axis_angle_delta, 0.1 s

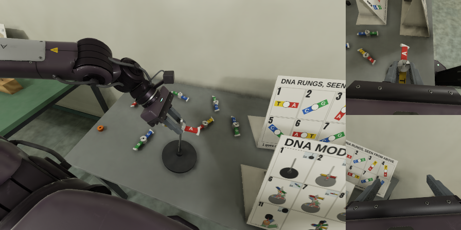R 509 -668 377, 91 36 -20, 41 -80 43, 110. L 376 133 200, 13 -66 -74, -98 -19 0, 27. Base. Head 26 47. Camera 125 33 540, 61 30 -73, 44 -90 0

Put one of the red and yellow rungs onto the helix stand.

right position: 0.0 0.0 0.0; rotation: 0.04 -1.00 0.02 0.1
left position: 0.0 0.1 -0.6; rotation: 0.40 0.70 -0.60 0.1; gripper: 1.7
base: 0.0 0.0 0.0
head: -0.1 0.0
